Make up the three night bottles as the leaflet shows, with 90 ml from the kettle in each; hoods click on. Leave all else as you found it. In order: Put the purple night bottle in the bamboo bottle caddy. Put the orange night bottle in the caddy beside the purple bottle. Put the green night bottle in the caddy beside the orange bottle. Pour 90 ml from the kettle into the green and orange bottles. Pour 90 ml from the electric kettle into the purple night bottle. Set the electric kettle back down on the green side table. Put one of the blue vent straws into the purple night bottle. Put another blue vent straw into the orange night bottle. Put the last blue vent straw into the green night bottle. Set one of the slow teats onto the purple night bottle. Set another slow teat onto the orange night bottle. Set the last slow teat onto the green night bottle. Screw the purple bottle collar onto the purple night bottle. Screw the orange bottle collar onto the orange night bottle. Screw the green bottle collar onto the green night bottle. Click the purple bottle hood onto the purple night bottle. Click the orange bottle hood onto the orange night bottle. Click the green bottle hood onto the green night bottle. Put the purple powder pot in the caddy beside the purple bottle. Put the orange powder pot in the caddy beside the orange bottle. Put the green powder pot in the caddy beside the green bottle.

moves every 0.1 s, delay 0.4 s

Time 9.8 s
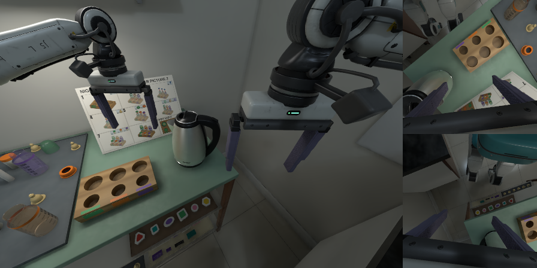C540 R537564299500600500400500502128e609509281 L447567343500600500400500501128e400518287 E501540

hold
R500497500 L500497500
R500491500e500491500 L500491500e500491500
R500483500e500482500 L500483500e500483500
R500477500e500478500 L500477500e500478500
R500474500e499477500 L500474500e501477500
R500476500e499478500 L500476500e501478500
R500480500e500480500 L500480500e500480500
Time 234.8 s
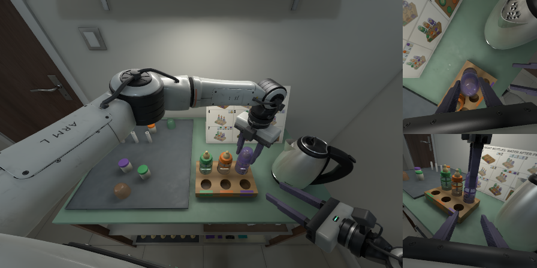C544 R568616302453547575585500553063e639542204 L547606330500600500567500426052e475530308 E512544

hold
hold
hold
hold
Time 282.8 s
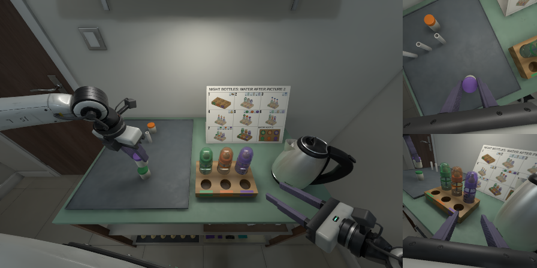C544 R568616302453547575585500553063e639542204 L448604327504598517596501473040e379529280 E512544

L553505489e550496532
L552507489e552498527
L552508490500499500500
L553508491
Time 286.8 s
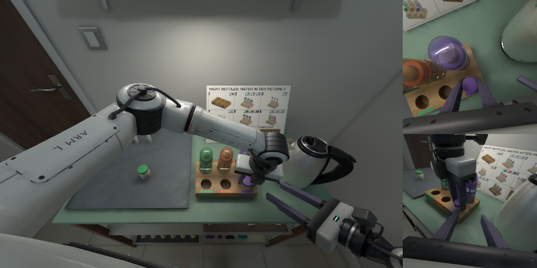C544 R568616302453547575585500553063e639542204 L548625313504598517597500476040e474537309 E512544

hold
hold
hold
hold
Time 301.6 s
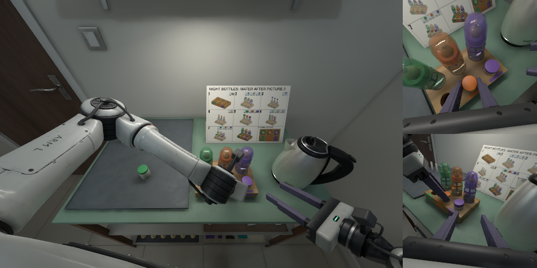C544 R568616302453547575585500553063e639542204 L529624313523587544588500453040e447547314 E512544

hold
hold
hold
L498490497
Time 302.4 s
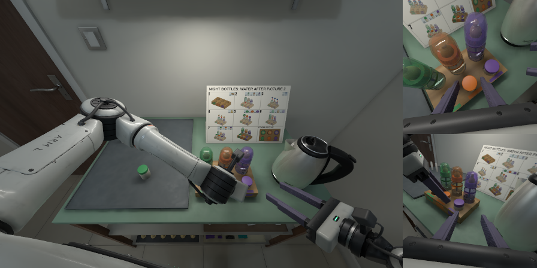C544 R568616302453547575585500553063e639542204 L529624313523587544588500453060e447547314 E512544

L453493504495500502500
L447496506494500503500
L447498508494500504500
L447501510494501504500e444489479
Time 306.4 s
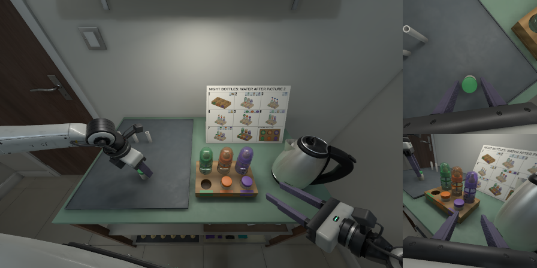C544 R568616302453547575585500553063e639542204 L443626326508598516587500452060e377536277 E512544

hold
hold
hold
L500500500500500500477
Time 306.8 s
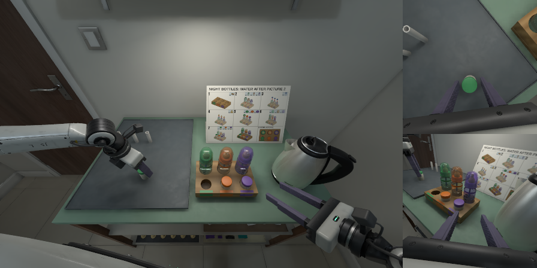C544 R568616302453547575585500553063e639542204 L443626326508598516587500452060e377536277 E512544

hold
hold
hold
hold
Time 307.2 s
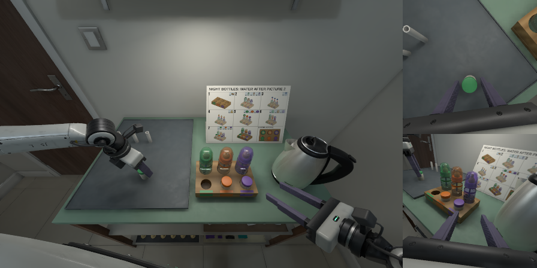C544 R568616302453547575585500553063e639542204 L443626326508598516587500452060e377536277 E512544

hold
hold
hold
L501497500
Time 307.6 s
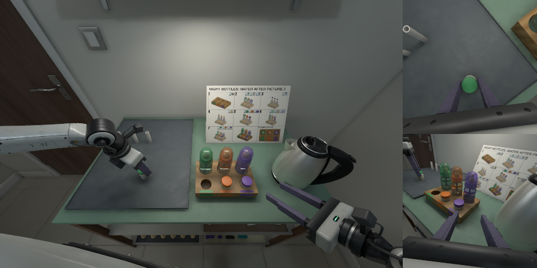C544 R568616302453547575585500553063e639542204 L443626326508598516587500452040e377536277 E512544

L502487500
L506481499
L515483496
L527487495
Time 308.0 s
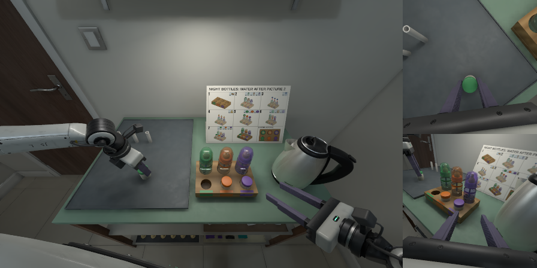C544 R568616302453547575585500553063e639542204 L443626326508598516587500452040e377536277 E512544

L539490492499501500500
L546491491e526491534
L547493490
L548494490500501500500
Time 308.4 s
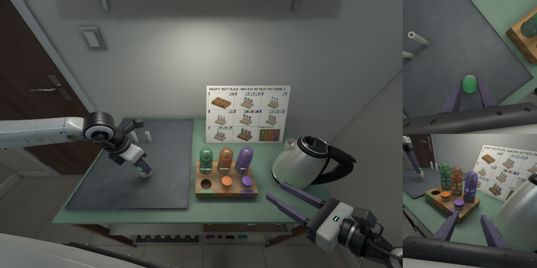C544 R568616302453547575585500553063e639542204 L446619325508598516587500452040e378535278 E512544

L549496489
L548497490
L548497490500501499500e543497526
L547498490e546497523
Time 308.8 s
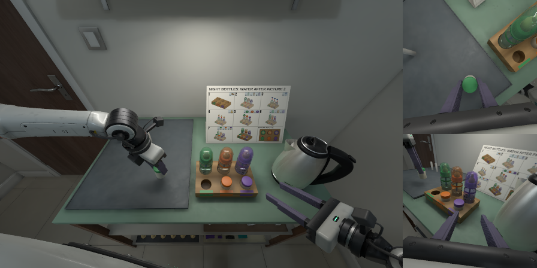C544 R568616302453547575585500553063e639542204 L463616322508599515587500451040e389532292 E512544

L545499491e546500519
L541501492e541502514
L535503493
L526502494
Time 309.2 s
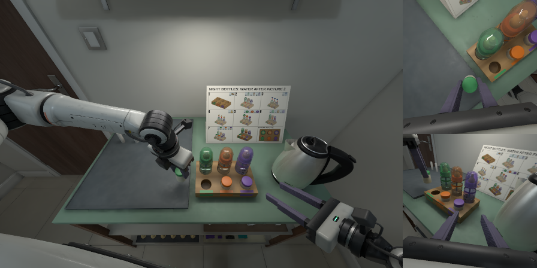C544 R568616302453547575585500553063e639542204 L487614317508599515586500450040e408531306 E512544

L513501497
hold
hold
L500500500500501500500
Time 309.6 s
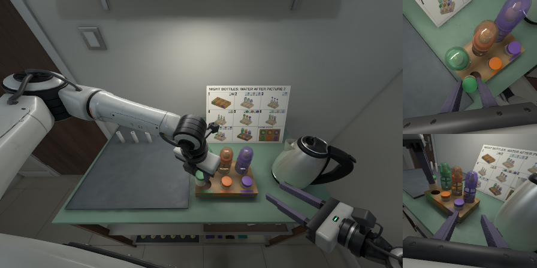C544 R568616302453547575585500553063e639542204 L505614313508599515586500449040e427532313 E512544

hold
hold
hold
hold
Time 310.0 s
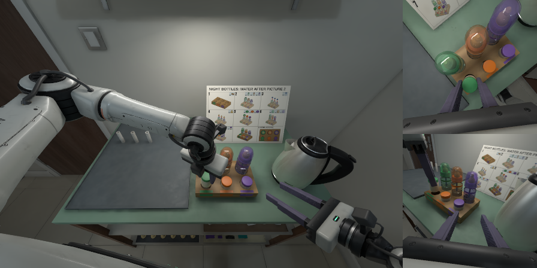C544 R568616302453547575585500553063e639542204 L509615312509599515586500450040e430532314 E512544

hold
hold
hold
L500506500
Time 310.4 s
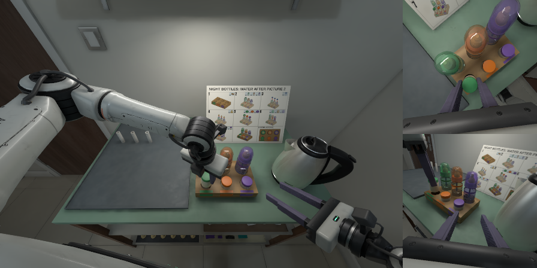C544 R568616302453547575585500553063e639542204 L509615312509599515586500449040e430532314 E512544

L500513500
L500517500
L500519500
L500517500
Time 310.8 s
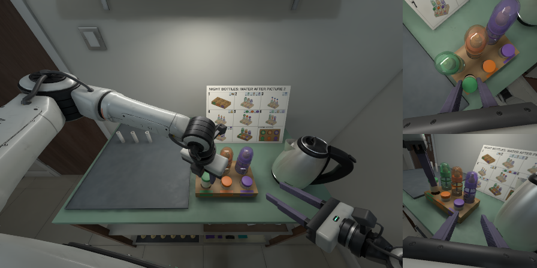C544 R568616302453547575585500553063e639542204 L509615312509599515586500449040e430532314 E512544

L500512500
L500506500
hold
hold
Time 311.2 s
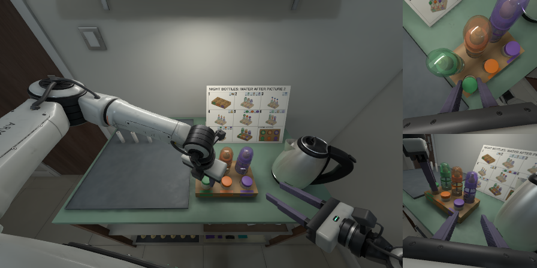C544 R568616302453547575585500553063e639542204 L509622312509599515586500449040e431536314 E512544

hold
hold
hold
hold
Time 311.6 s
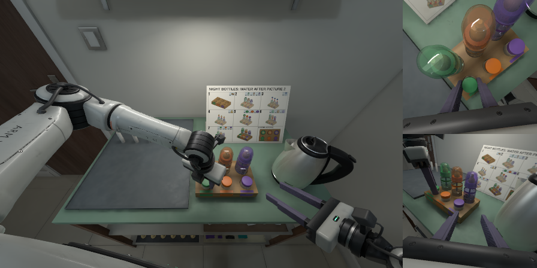C544 R568616302453547575585500553063e639542204 L509625312509599515586500449040e431538314 E512544

hold
hold
hold
hold
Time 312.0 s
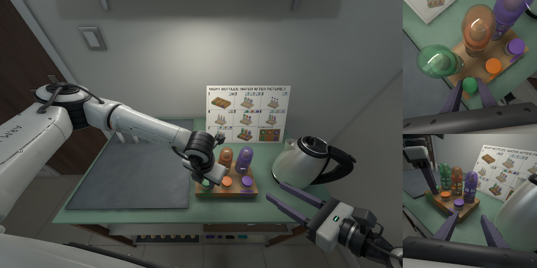C544 R568616302453547575585500553063e639542204 L509625312509599515586500449040e431538314 E512544

hold
L500500500500500500524
hold
hold
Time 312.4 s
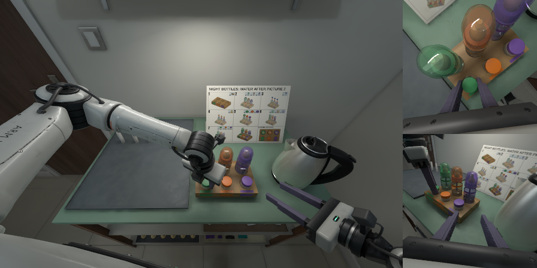C544 R568616302453547575585500553063e639542204 L509625312509599515586500449040e431538314 E512544

hold
hold
hold
L499495500
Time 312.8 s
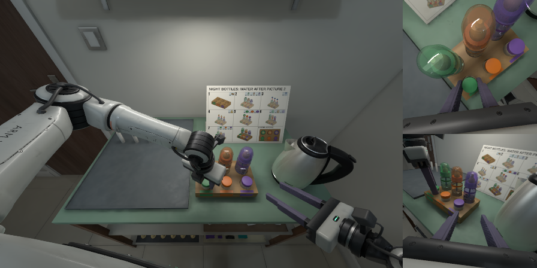C544 R568616302453547575585500553063e639542204 L509625312509599515586500449041e431538314 E512544

L498484499
L494475498
L487474498e485482497
L478477498
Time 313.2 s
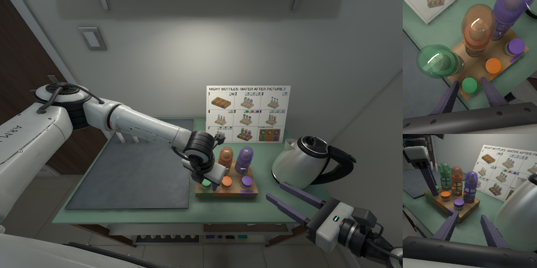C544 R568616302453547575585500553063e639542204 L509625312509599515586500449064e431538314 E512544

L468479498
L461481498
L460486497
L462490498
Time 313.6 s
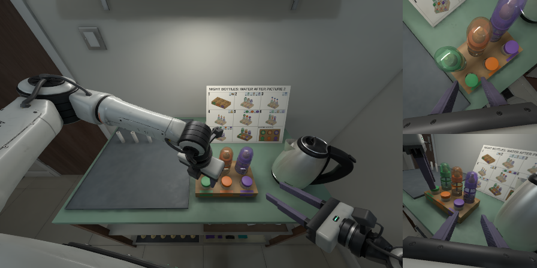C544 R568616302453547575585500553063e639542204 L506616312509598515586500449064e427533313 E512544

L466493498
L474495498
L487498499
hold
